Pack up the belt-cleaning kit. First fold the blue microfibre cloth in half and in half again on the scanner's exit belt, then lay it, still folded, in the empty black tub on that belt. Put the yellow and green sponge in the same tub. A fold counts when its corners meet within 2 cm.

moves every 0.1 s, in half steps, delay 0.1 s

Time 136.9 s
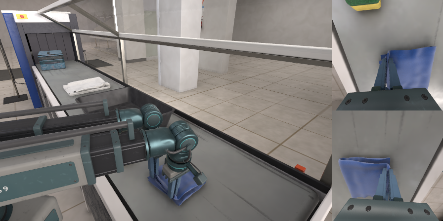C525 R498628363490599512420500440006e480566346 L481628385500600500580500560007e457566377

R503498503 L504498504
hold
R501498501 L502498506
hold
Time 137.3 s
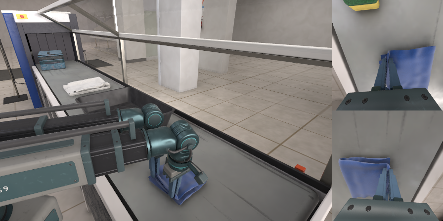C525 R498628363490599512420500440006e481566346 L482628386500600500580500560007e458566377

R500498500 L504498504
hold
hold
hold
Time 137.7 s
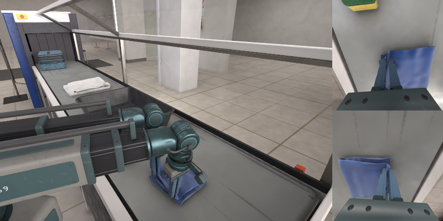C525 R499628363490599512420500440006e481566346 L483628386500600500580500560007e459566377

hold
R500494500 L500494503
R500482500e499484499 L499482501e500484500
R499466499e499470499 L499466501e501470499
R499458499e499462499 L499458501e501462499
R497464500e499468499 L497464500e501468499
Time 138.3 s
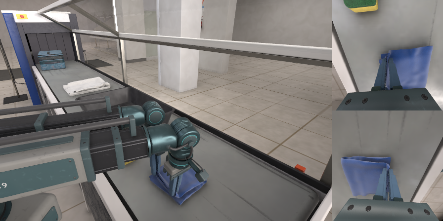C525 R499625363490599513420500440006e481562346 L483625386500600500580500560007e459562378

R497480500e499484499 L497480500e501484499
hold
hold
hold
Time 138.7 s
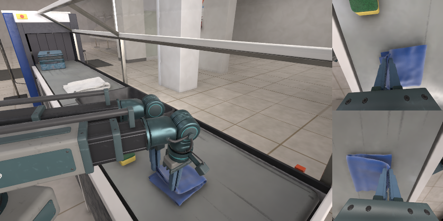C525 R499620363490599513420500440006e481558346 L483621386500600500580500560007e459558378

R499490499 L497490500
R499480499e499484499 L497480500e501484499
R499466499e499470499 L499466499e501470499
R499454499e500460497 L500454500e501460499
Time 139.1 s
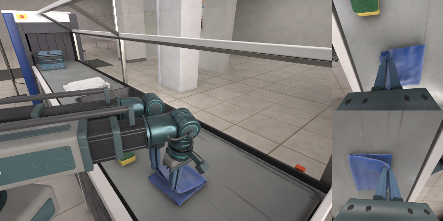C525 R499617363490599513420500440006e481555346 L483618386500600500580500560007e459555378

R499444499e500456497 L499444501e501456499
R499440499e502454496 L497440500e501454499
R499440499e500456497 L497440500e500456497
R497438500e500456497 L497438500e501456499
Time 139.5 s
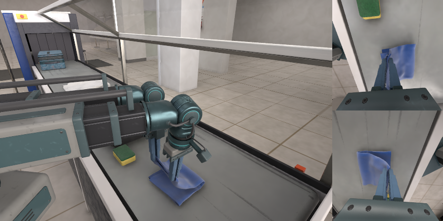C525 R499608363490599513420500440006e481547346 L483609386500600500580500560007e459547378

R497440500e500456500 L497440500e501456499
R499440499e500456500 L497438500e501456499
R500438500e501456499 L499438499e501456499
R500438500e501456499 L500438500e501456499
